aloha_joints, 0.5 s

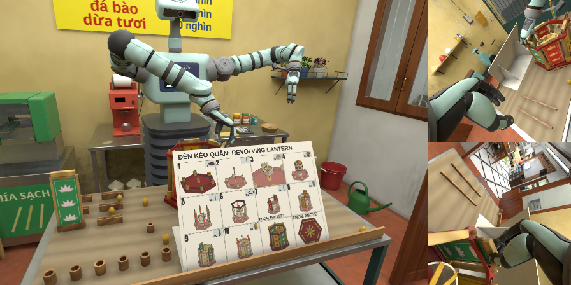R joints 103 31 -106 95 -141 46 -142, 517 32 226, 35 -20 -92, 55 83 2, 7, tips 12 27 105, 17 47 105, 3 47 106. L joints 35 104 -29 114 124 -61 13, 410 367 350, 0 0 -100, -87 50 0, 29, tips 12 -19 104, 17 -60 106, 3 -60 105. Torso joints 455. Base. Camera 1237 -321 510, -87 38 -33, 39 92 3
[0.619, 1.808, -0.504, 1.991, 2.166, -1.070, 0.223, 0.36, 0.012, -0.019, 0.104, 0.017, -0.060, 0.106, 0.003, -0.060, 0.105, 1.791, 0.535, -1.858, 1.652, -2.456, 0.799, -2.480, 0.09, 0.012, 0.027, 0.105, 0.017, 0.047, 0.105, 0.003, 0.047, 0.106, 0.455, 0.000, 0.000, 0.000]

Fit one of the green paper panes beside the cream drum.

[0.619, 1.809, -0.504, 1.991, 2.166, -1.070, 0.222, 0.36, 0.012, -0.018, 0.104, 0.017, -0.060, 0.106, 0.003, -0.060, 0.105, 1.773, 0.523, -1.861, 1.643, -2.479, 0.798, -2.467, 0.00, 0.013, 0.040, 0.101, 0.017, 0.039, 0.103, 0.003, 0.042, 0.104, 0.455, 0.000, 0.000, 0.000]
